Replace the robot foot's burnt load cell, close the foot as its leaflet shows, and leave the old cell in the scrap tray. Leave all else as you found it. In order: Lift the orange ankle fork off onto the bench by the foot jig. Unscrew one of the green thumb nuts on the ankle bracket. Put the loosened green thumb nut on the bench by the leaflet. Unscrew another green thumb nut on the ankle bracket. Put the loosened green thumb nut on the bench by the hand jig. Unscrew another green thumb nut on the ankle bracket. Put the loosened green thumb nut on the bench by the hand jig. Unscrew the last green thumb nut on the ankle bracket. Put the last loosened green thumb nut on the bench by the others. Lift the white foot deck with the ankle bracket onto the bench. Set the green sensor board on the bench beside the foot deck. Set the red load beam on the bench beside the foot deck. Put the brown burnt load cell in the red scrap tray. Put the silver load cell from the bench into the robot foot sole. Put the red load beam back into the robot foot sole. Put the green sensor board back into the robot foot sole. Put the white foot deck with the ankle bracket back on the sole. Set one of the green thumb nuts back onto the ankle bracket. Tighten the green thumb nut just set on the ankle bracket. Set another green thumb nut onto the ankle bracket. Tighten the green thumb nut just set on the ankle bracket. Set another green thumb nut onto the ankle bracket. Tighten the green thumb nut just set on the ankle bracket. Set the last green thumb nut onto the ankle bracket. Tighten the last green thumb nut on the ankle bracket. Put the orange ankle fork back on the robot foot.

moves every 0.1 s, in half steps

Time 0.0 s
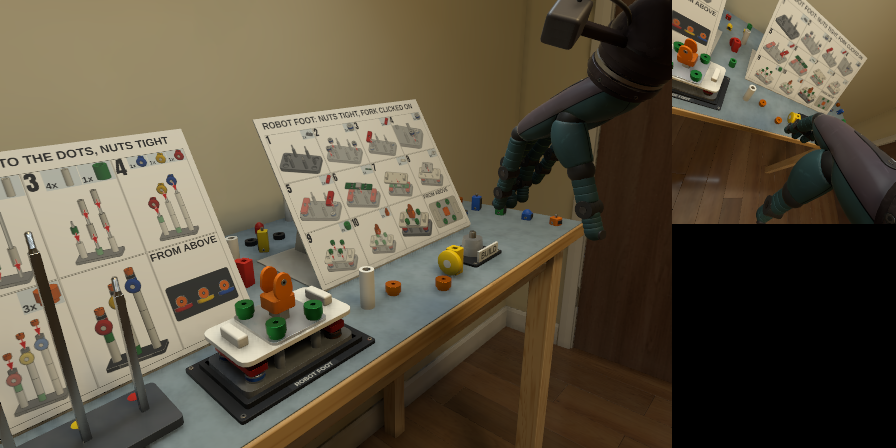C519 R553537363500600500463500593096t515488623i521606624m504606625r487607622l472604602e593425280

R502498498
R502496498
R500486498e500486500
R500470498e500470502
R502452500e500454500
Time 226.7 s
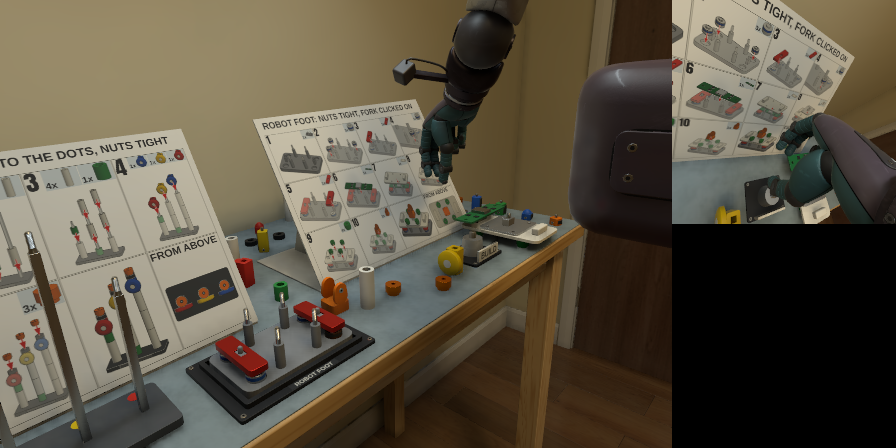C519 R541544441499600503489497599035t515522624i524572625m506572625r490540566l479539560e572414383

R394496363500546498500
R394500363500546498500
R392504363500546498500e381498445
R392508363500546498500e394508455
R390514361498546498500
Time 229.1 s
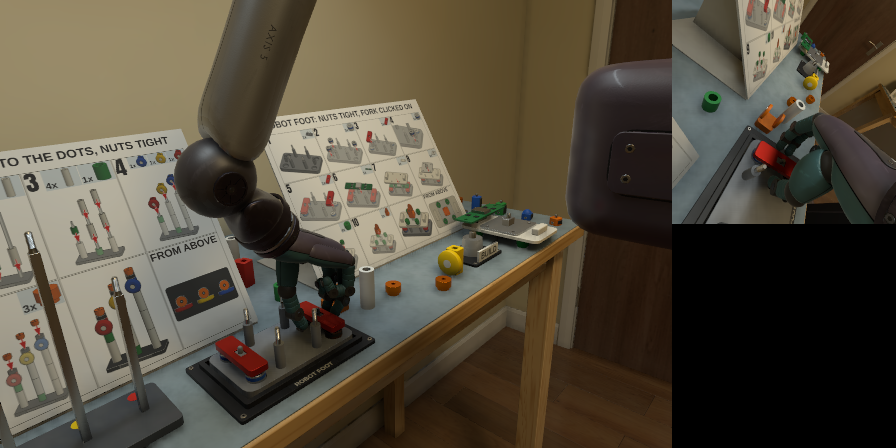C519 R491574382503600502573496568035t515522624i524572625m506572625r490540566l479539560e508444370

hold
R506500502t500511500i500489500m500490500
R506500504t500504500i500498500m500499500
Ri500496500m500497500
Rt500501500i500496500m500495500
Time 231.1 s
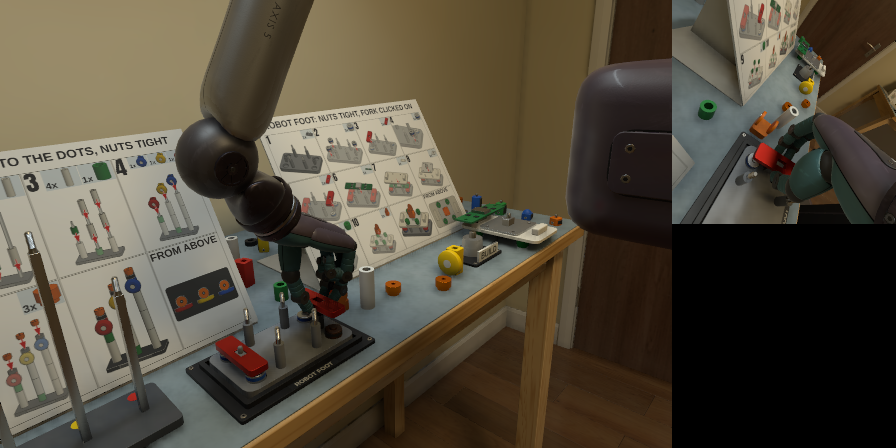C519 R492569383503600503573496568020t515529624i524563625m506563624r490541557l478541552e510440370

Rr500502499l500501499
hold
hold
R502484500500498500500
R506466502500492500500
R516444508500480502500
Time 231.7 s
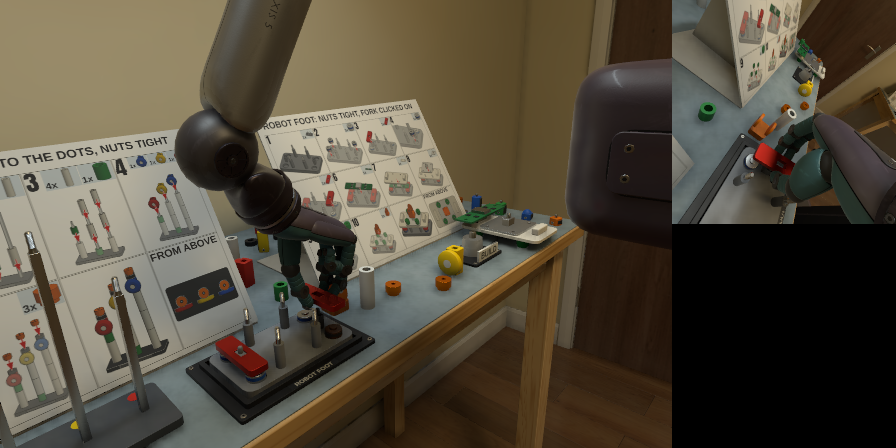C519 R492566383503600503571496570020t515529624i524563625m506563624r490543556l478542551e511438369

R532428520500466502500
R562430543500454500500
R591438565500446500500
R617454583500444500500
R631466591498444500500
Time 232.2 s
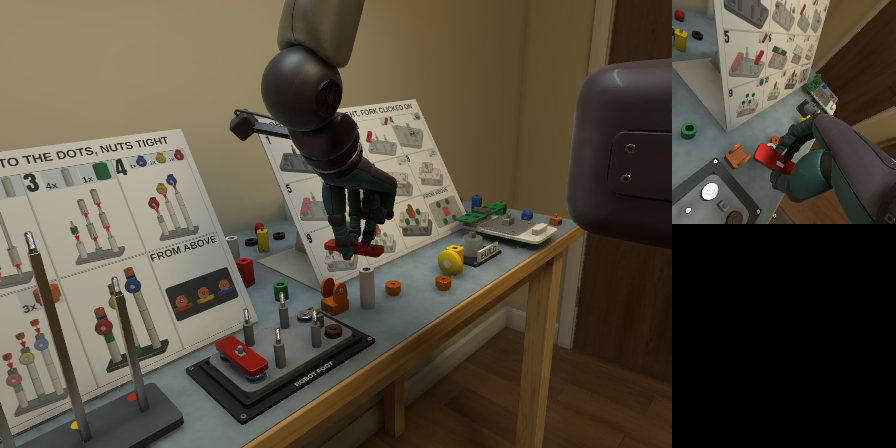C519 R507554394501600503544497590019t515529624i524563625m506563624r490543556l478542551e524422369

R639478594498448500500
R643484594498450498500
R643488594500454500500
R643492594500454500500
R643496594500454500500e645494562
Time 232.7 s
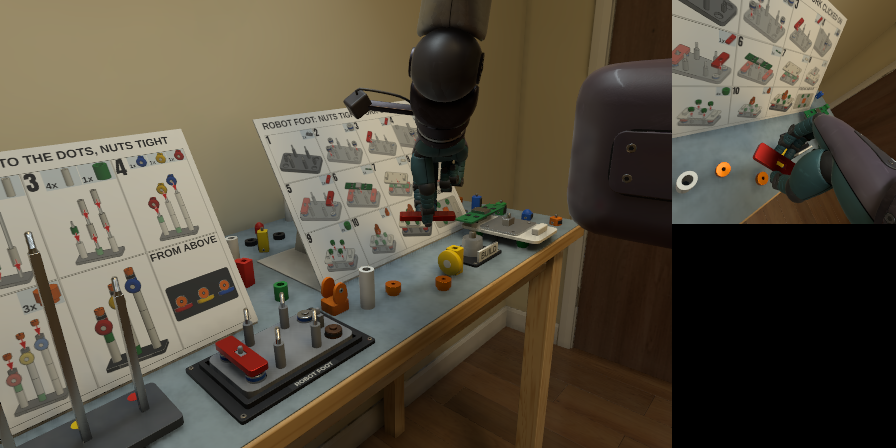C519 R535552414501600503512497599019t515529624i524563625m506563624r490543556l478542551e543414376

R643498596500454500500e665500560
R643500598500454500500e683508550
R643502598500454500500e696516536
R643506598500454500500e710528520
R641508598500452500500e726544503
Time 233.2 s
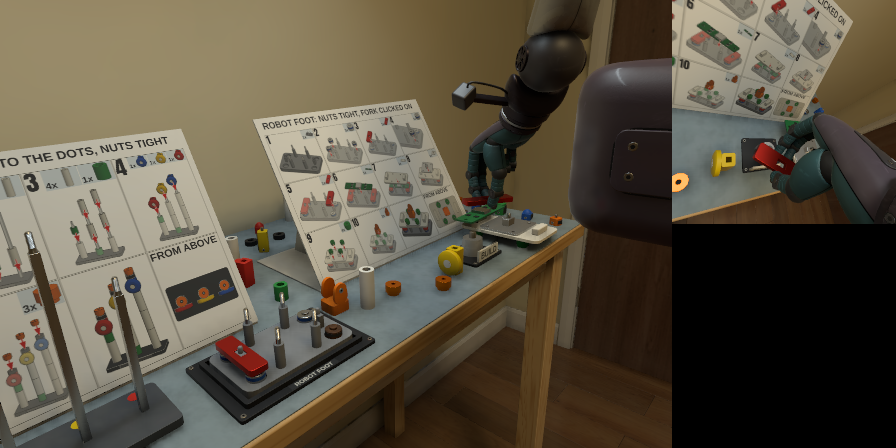C519 R563553433500600501480499598019t515529624i524563625m506563624r490543556l478542551e579416385

R635512594502450500500e740568483
R629516589502450500500e756600459
R619526583502450500500e767648437
R613536581504448498500e753696421
R595550567504450500500e703716422
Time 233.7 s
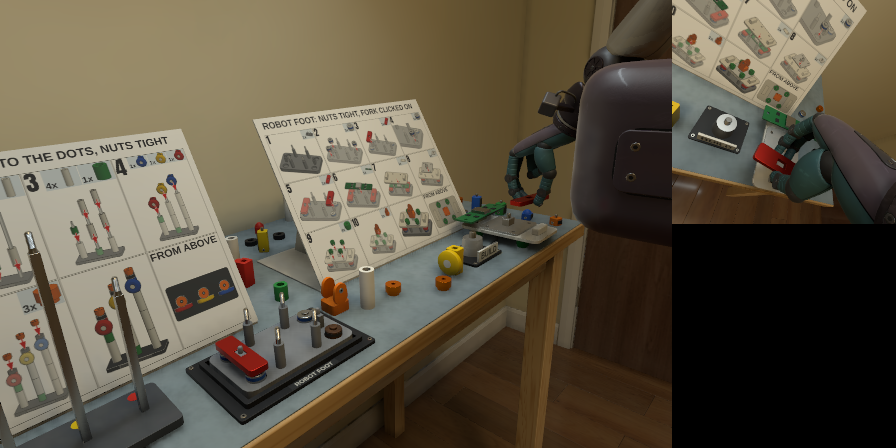C519 R587559449501600500446501584019t515529624i524563625m506563624r490543556l478542551e628437378

R569564547504456502500e637708440
R540570524504468502500e574664465
R516564510e534612484
R504546504502492500500e512564496
Re504534500
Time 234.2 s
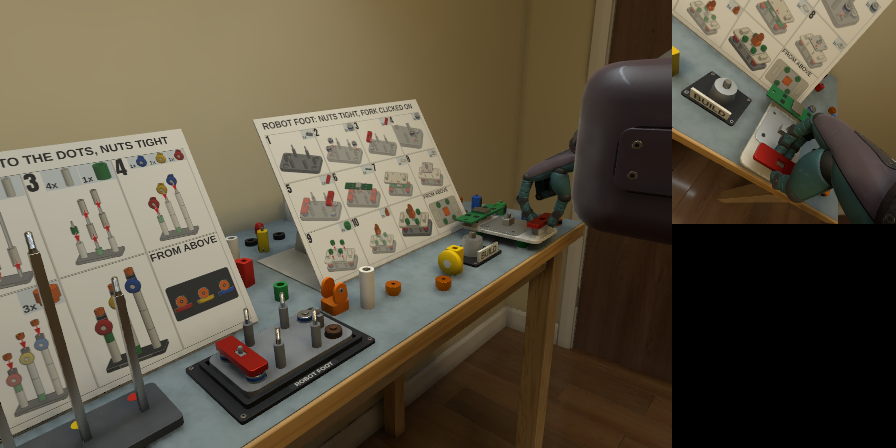C519 R594571454500600501432499573019t515529624i524563625m506563624r490543556l478542551e646468370

hold
hold
R498500498m500496499
hold
hold
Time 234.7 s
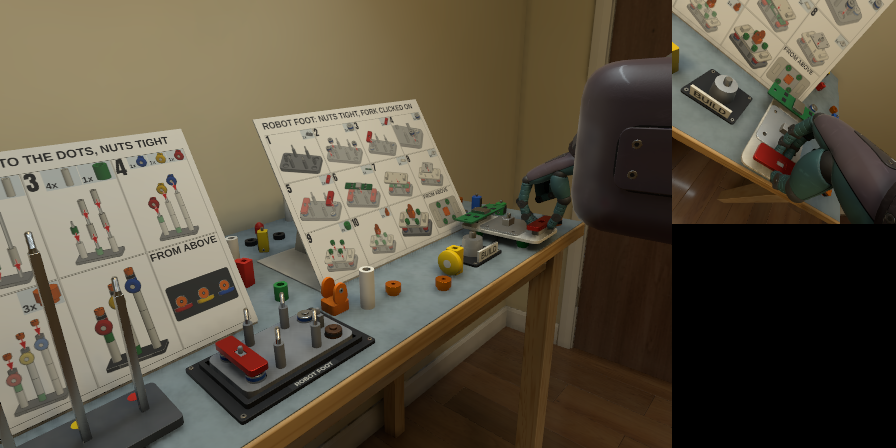C519 R594572454500600502432499573020t514529624i524563625m506564625r490543556l478542551e646470370

hold
R498498498
R496498496
hold
hold
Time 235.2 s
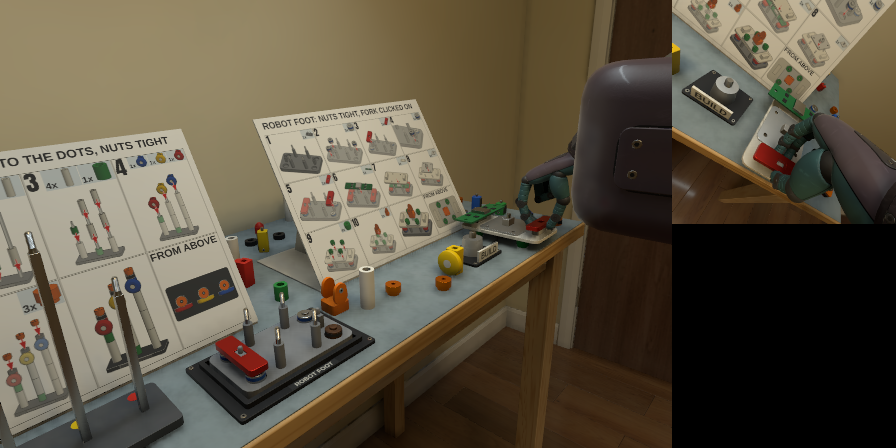C519 R593572454500600502432499573020t514529624i524563625m506564625r490543556l478542551e646469370

hold
Rt501511497i499494498
Rt500505499i500498499m500498499
Rt500499500i500501500m500501500
Rt500497500i500503500m500503500
Rt500495500i500505500m500505500
Ri500504500
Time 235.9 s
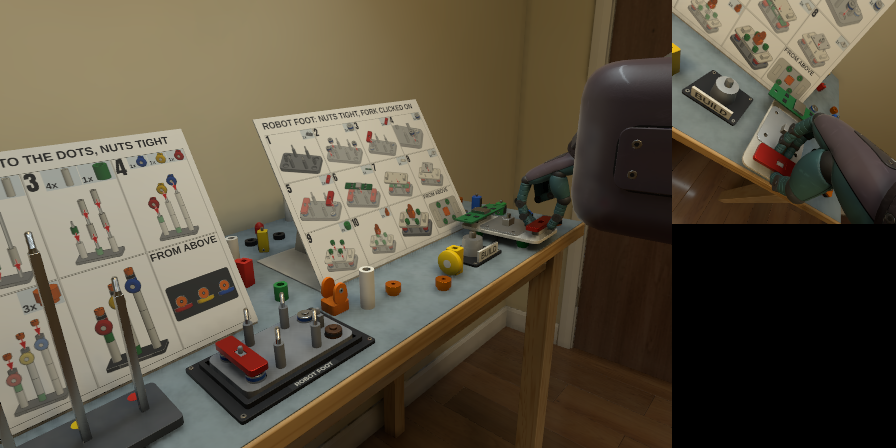C519 R593572454500600502432499573025t514526624i524566625m506567625r490543556l478542551e646469370

Rt500498500i500504500m500503500r500499502l500499501
R498498498500498500500t501499500r500497503l501497503
R498496498m500501500r500498506l501498505
R498478498r500499504l500499503
R500454500r500500503l500500502
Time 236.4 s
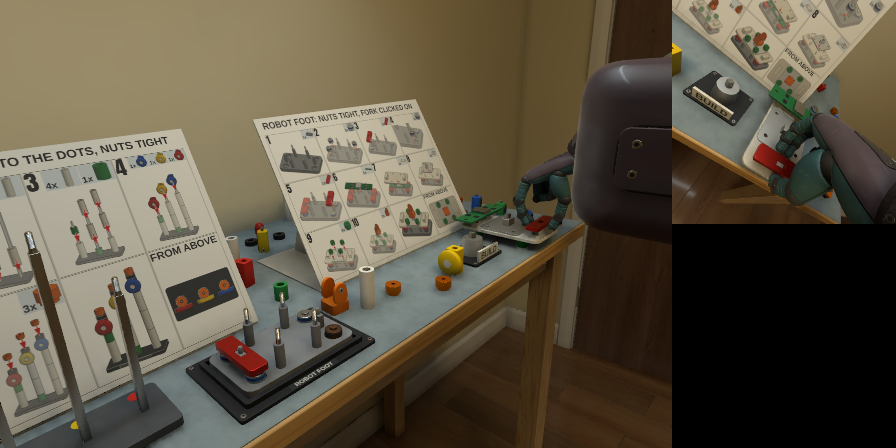C519 R593571454500600501432499573031t515524624i524570625m506570625r490540561l478539555e646469370

R500450498r500501504l500500502
hold
R498484498r500500502
Rr500500502l501500502
Rr500499501
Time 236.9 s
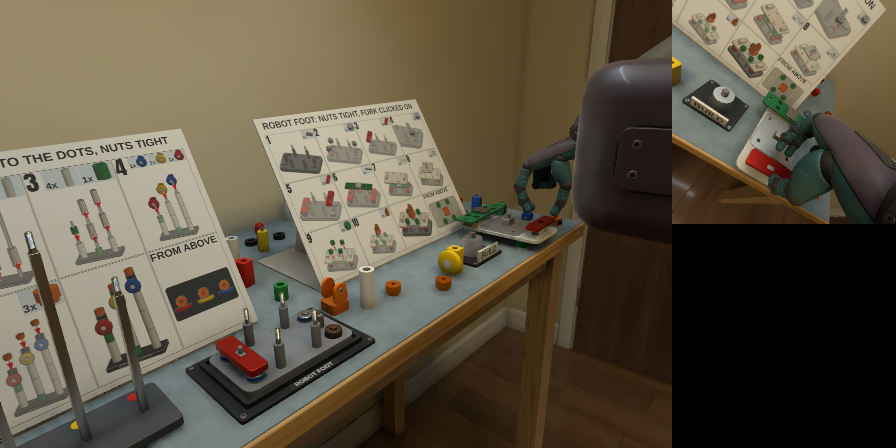C519 R593565454500600501431499573032t515524624i524570625m506570625r490541565l479539558e646465369

hold
Rt500499501i500501501l500500501
Rt500493502i499509502m499494497
Rt500482502i497521502m499482482
Rt500472500i495529499m500473462
Rt500471497i494526496m501480459
Ri494516496m501492469
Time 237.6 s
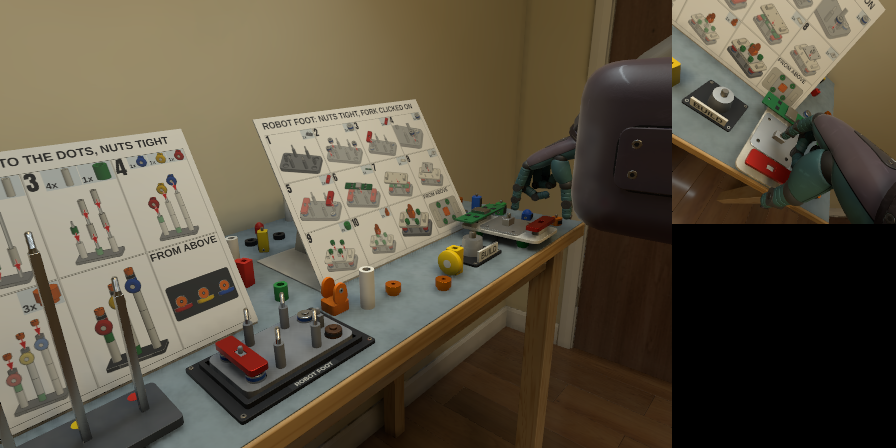C519 R593565454500600501431499573059t515497625i519599626m505544590r490540566l479539559e646464369

Rm501499487
Rm500500495
Rm500500497
hold
hold
R484492486500506500500t500514502i500485502
